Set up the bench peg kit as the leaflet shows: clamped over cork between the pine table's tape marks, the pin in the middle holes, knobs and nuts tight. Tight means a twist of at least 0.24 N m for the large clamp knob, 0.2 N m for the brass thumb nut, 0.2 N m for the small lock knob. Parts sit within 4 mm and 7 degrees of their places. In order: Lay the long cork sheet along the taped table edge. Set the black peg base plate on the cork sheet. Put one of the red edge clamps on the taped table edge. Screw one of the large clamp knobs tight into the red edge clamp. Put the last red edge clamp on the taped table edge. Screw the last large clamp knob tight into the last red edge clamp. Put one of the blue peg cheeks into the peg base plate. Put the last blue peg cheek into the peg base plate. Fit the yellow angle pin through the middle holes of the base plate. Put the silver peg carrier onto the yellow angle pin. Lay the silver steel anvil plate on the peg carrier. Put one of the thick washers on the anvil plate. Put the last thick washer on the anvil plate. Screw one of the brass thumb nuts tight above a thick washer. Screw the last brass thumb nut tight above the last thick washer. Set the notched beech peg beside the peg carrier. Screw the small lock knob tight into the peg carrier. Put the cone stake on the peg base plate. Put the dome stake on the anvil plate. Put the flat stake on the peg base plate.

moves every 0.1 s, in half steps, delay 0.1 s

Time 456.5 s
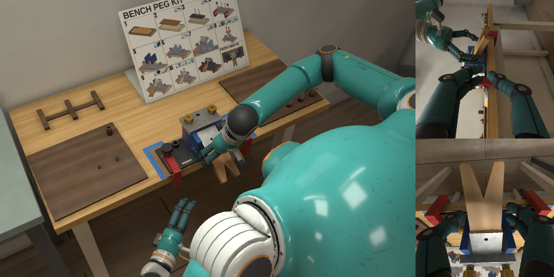C549 R513721426482593531414500448076t500453645i512546647m488546647e582660454 L492731387534500594500600499006t500512645i512489647m488489647e478697267

R509454487t500504500i500496500m500496500
R521440498t500512500i500488500m500488500
R532438513498500499500t500512500i500488500 L503500502
R539448538495500497500t500512500i500488500m500488500 L520504509
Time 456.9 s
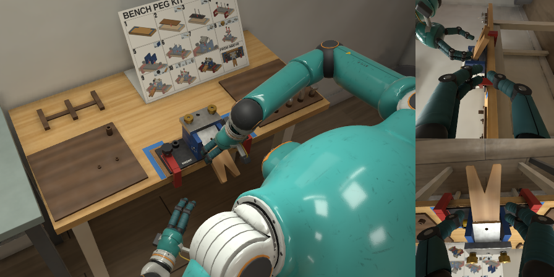C549 R515713424482593531414500448068t500457646i512542647m488542647e583656456 L492731387534500594500600500006t500512645i512489647m488489647e478697267

R546464560490500493500t500511500i500488500m500488500 L543508518
R552474579489500492500t500508499i500494499m500493499e590460525 L566512527
R558478590489498492500t500502500i500498500m500497500e599460519 L581514535500498500500
R563482598490498493500t500506499i500496499m500495499e601466513 L588514538
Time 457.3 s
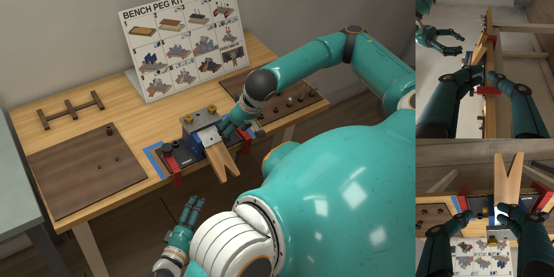C549 R525704436485596525415500448040t500471645i512529646m488528647e598648461 L500733391534500594500600500006t500512645i512489647m488489647e481700270

R563490598490500493500t500516495i500487497m500487497 L587516537
R563496598489500492500t500503500i500498500m500497500 L571512531502500501500
R563500598489498492500t500496501i500501501m500502501 L553508523
R561510597490498493500 L529506511
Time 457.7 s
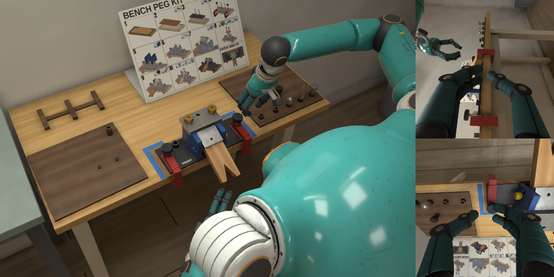C549 R539701458490598517415501447022t500481643i512521645m488520645e618642463 L518736399533500595500600500006t500512645i512489647m488489647e492708276

R561516597490498493500
R561526597490500493500
R561530594490500493500
R558530590490498493500
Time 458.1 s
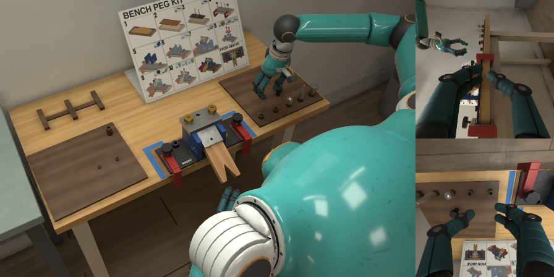C549 R553705479495600508416500446035t500473645i512525646m488525647e629641461 L522737400533500595500600500006t500512645i512489647m488489647e494710277

R553528584492498494500
R543524567493498495500
R531518549495500497500
R518508527
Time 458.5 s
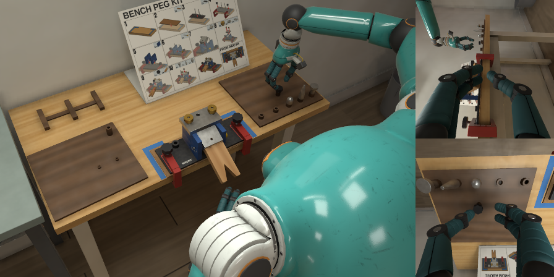C549 R563710495499600502416500445035t500473645i512525646m488525647e630643461 L522737400533500594500600500006t500512645i512489647m488489647e494710277

hold
R500500500
hold
R499504502
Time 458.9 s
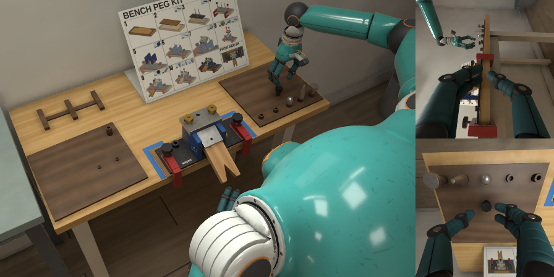C549 R566712500500600500416500445035t500473645i512525646m488525647e629644461 L522737400533500594500600500006t500512645i512489647m488489647e494710277

R498518503500498500500e493502500
R495534504e490510500
R495540504
R499542502
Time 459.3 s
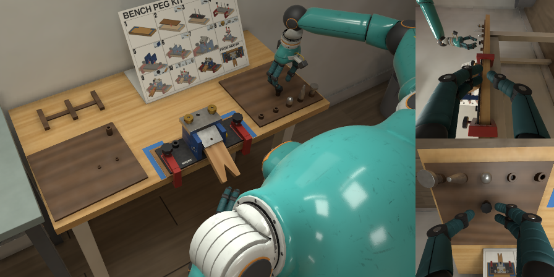C549 R566715501500600500417500445035t500473645i512525646m488525647e628645461 L522736400533500594500600500006t500512645i512489647m488489647e494709277

R500528503
R500518500
R500508500
hold
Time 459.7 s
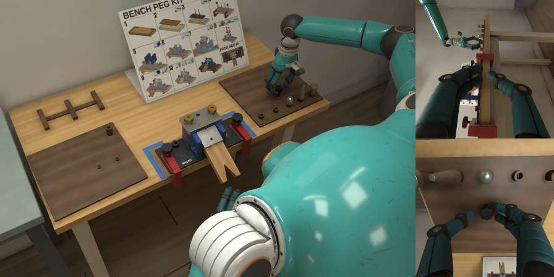C549 R565722501500600500417500445035t500473645i512525646m488525647e627648461 L522737400533500594500600500006t500512645i512489647m488489647e494710277

hold
Rt500503500i500496500m500495500
Rt500504500
Ri500495500m500495500
Rt500504500i500495500m500495500
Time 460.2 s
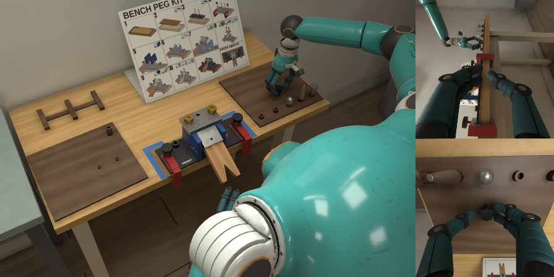C549 R565723501500600500417500445032t500474645i512524646m488524647e627649461 L522737400533500594500600500006t500512645i512489647m488489647e494710277

Rt500504500i500495500m500495500
Rt500504500i500495500m500495500
Rt500504500i500495500m500495500
Rt500504500i500495500m500494500
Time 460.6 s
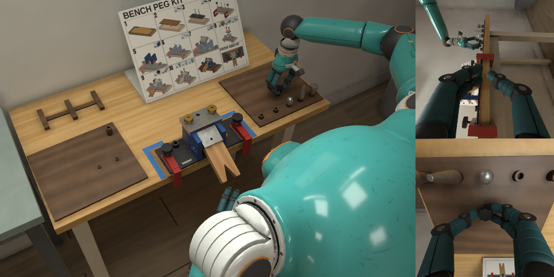C549 R565723501500600500417500445021t500480645i512518646m488517647e627649461 L522737400533500594500600500006t500512645i512489647m488489647e494710277

Rt500502499i500498499m500497499
Rt500507497i500495497m500494497
Rt500512495i500491496m500491495
Rt500511496i500492497m500492496
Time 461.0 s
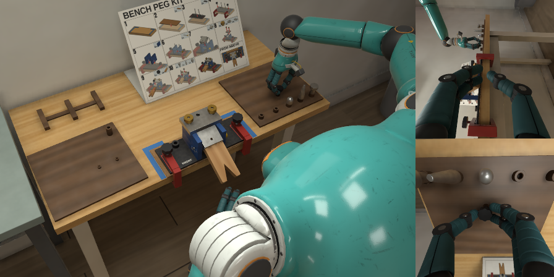C549 R565723501500600500417500445018t500480645i512516647m488515647e627649461 L522737400533500594500600500006t500512645i512489647m488489647e494710277

Rt500508497i500494498m500494498
hold
hold
R496478495m500493498 L495498507498498499500
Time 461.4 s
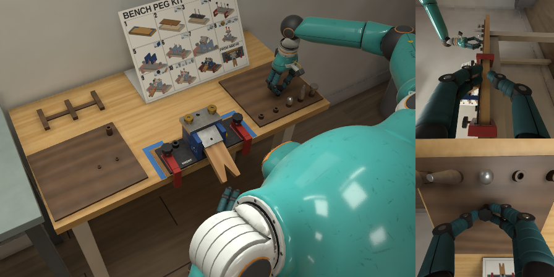C549 R565723501500600500417500445016t500482645i512516646m488515646e627649461 L522737400533500594500600500006t500512645i512489647m488489647e494710277

R490456486500494500500 L492498511498496499500
R476454468503470502500 L491496513498496499500
R461466448507442505500 L492498511
R448474431510418503500 L495498507498498499500
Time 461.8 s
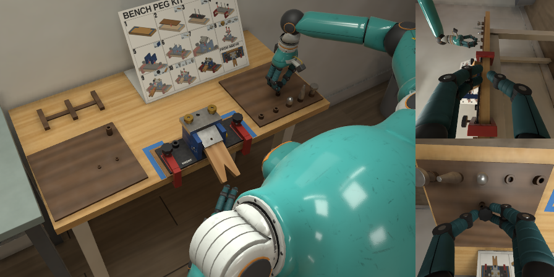C549 R563716498499600501422500437016t500482644i512516646m488515646e628645461 L521736402531501595501600499006t500512645i512489647m488489647e494710278

R441476421514406500500i500493498e492484504
R435476412514400498500t500509497i500492498m500492497e481484506
R431474407515398496500t500510496i500491497m500491496e471488506
R431472407518398496500t500511496i500490497m500490496e458490507
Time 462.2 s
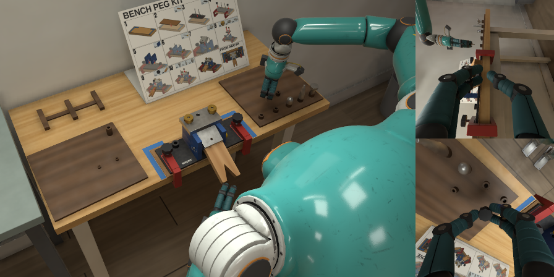C549 R552711484495600509470507405016t500482644i512516646m488515646e627642461 L520736403530501595501600498006t500512645i512489647m488489647e494710279

R433474408517400493500e448490507
R433476408520400489500e434490507
R431474407521400488500
R431474407522402486500
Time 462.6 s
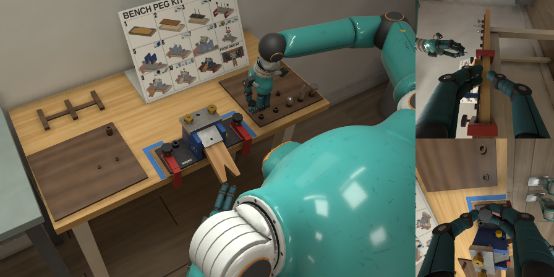C549 R535704461489598518554521418016t500482644i512515646m488515646e615640463 L520736403530501595501600498006t500512645i512489647m488489647e494710279

R433474408523402485500
R435478412526402481500
R437482419527406480500
R445494432523422482500
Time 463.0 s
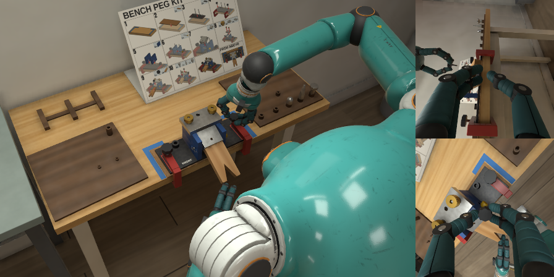C549 R521699440484595526596521482016t500482644i512515646m488515646e595636462 L520736403530501595501600498006t500512645i512489647m488489647e494710279

R453506449518442486500
R466528478510468493500
R480544503
R493532510
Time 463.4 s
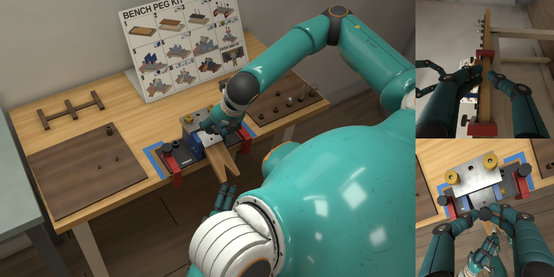C549 R511699430481593532596510527016t500482644i512515646m488515646e579635457 L520736403530501595501600498006t500512645i512489647m488489647e494710279

R498510503
R500500500
hold
hold
R500504503
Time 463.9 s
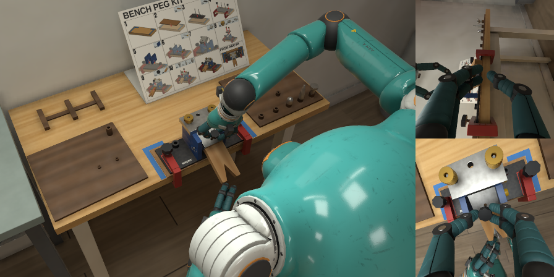C549 R509705431481593532595510529016t500482644i512515646m488515646e579637457 L520736403530501595501600498006t500512645i512489647m488489647e494710279

R499508504
R498510503
R498508503
R498508503
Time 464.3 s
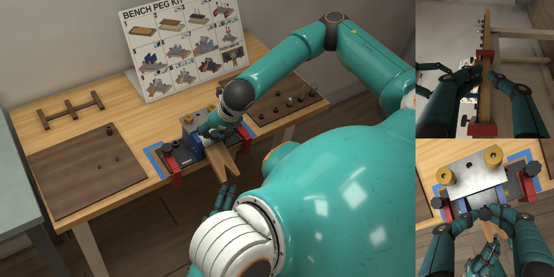C549 R509706431481593532595510528016t500482644i512515646m488515646e579638457 L520736403530501595501600498006t500512645i512489647m488489647e494710279

R498510503
R498510503
R500500500
hold
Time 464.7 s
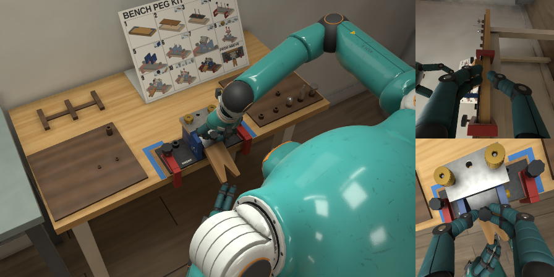C549 R509707432481593532595510528016t500482644i512515646m488515646e579639457 L520736403530501595501600498006t500512645i512489647m488489647e494710279

hold
hold
hold
hold
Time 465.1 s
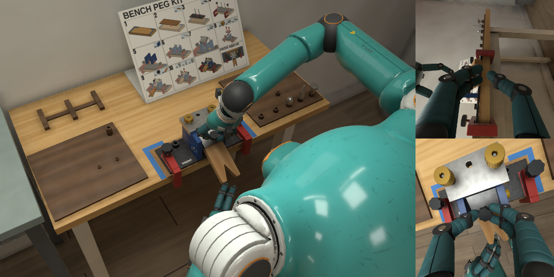C549 R509707432481593532595510528016t500482644i512515646m488514646e579639457 L520736403530501595501600498006t500512645i512489647m488489647e494710279

hold
Rm500492497
R499502502t500507498i500494498m500495499
hold
R500504500t500508497i500493497
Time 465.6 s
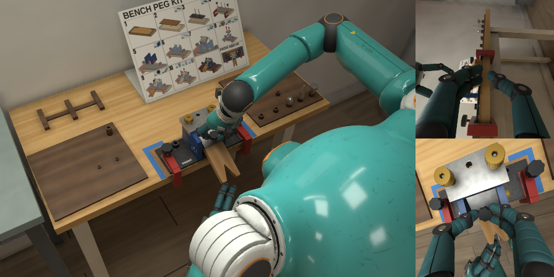C549 R509707432481593532595510528016t500482645i512515646m488515646e579639457 L520736403530501595501600498006t500512645i512489647m488489647e494710279

Rt500510497i500492497m500493498
Rt500511496i500491496m500492497
Rt500512496i500490496m500491497
R500504503
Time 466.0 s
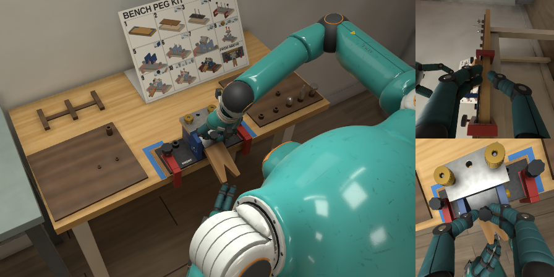C549 R509707432481593532595510528016t500482645i512515646m488515646e579639457 L520736403530501595501600498006t500512645i512489647m488489647e494710279

hold
hold
hold
hold
R499504502501500498500
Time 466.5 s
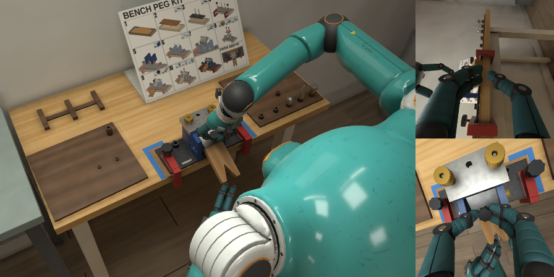C549 R509707432480593532595510528016t500482645i512515646m488515646e579639457 L520736403530501595501600498006t500512645i512489647m488489647e494710279

R502502501
R502500501
R502500501
R501498498
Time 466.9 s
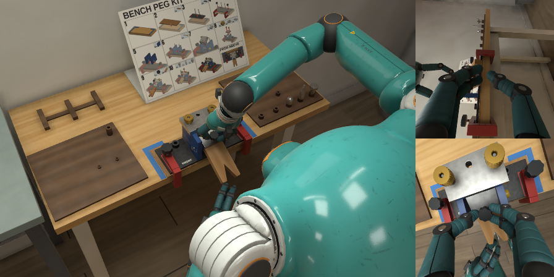C549 R509707432481593532595510529016t500482645i512515646m488515646e579639457 L520736403530501595501600498006t500512645i512489647m488489647e494710279

R497498498
R496502499
R497504500
R500504500
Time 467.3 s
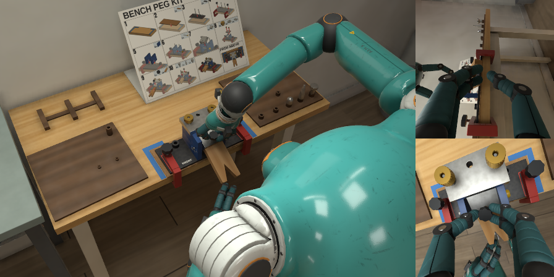C549 R508707432481593532595510528016t500482645i512515646m488515646e579639457 L520736403530501595501600498006t500512645i512489647m488489647e494710279

R499504502
R499504502
R499504502
R500504500
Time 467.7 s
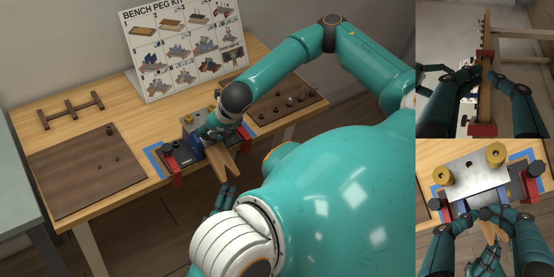C549 R508708432481593532595510528016t500482645i512515646m488515646e579639457 L520736403530501595501600498006t500512645i512489647m488489647e494710279

R500504500
R499504502
R499506502500500500500
R499506502502500501500
hold
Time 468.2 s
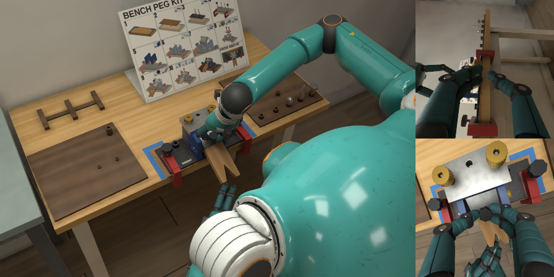C549 R508709432480593532595510529015t500483644i512516646m488515646e579640457 L520736403530501595501600498006t500512645i512489647m488489647e494710279

R500506503
R500504503500500500500
hold
hold
R500500500
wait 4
R499502502492540514500
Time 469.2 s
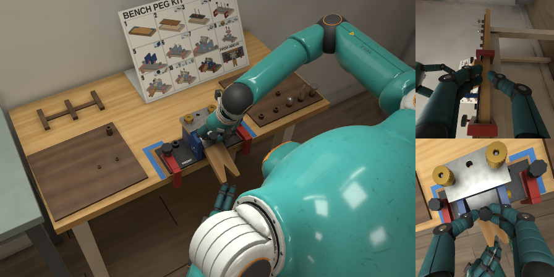C549 R508708432480592533595510529016t500483645i512516646m488515646e579640457 L520736403530501595501600498006t500512645i512489647m488489647e494710279

R500500503482580529500
R500500503478594534500
R500502503480596535500
R502502501481594533500
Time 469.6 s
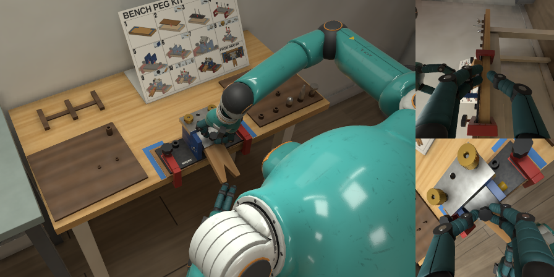C549 R508708432480593532596525490016t500482645i512516646m488515646e581645457 L520736403530501595501600498006t500512645i512489647m488489647e494710279

R502500501481594533500
R502502501478596534500
R503502502478596534500
R504502501480596535500
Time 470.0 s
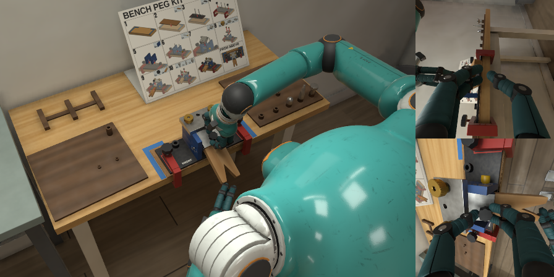C549 R508708433480592532549538422016t500482645i512516646m488515646e582655456 L520736403530501595501600498006t500512645i512489647m488489647e494710279

R503502500481596533500
R503502500480596535500e504540488
R504502498480596535500e503522492
R502502497478596534500e502508497
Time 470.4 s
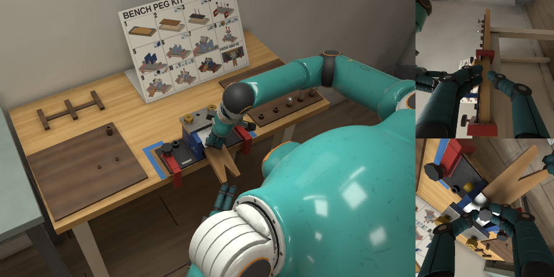C549 R509708433480592533484530406016t500482645i512515646m488515646e584664453 L520736403530501595501600498006t500512645i512489647m488489647e494710279

R502504497478594534500e500500500
R502504497478594534500e500498500
R502502497478596534500e500502500
R501502496478596534500e500504497 L500500500
